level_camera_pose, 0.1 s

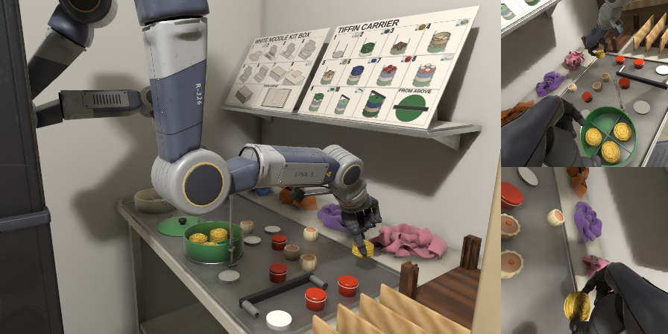R 253 361 768, 33 94 -10, 28 0 96, 24, tips 15 19 124, 16 73 125, 6 44 67, -10 41 60, -21 41 54. L -135 262 898, -1 98 -22, -99 -3 -10, 32, tips 15 -14 124, 15 -79 126, 7 -43 74, -10 -42 64, -22 -39 59. Base. Camera 1240, 0 23 97, 100 0 0
R563590442533594490528500596024t500500500i500500500m500500500r500500500l500500500 L466566474499598478401497490032t500500500i500500500m500500500r500500500l500500500 B500500500

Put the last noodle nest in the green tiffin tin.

R555584450533594491526500597009t501514498i501487497m500500499r500500498l500500499 L461559483501598481403496474032r500501500l501500501
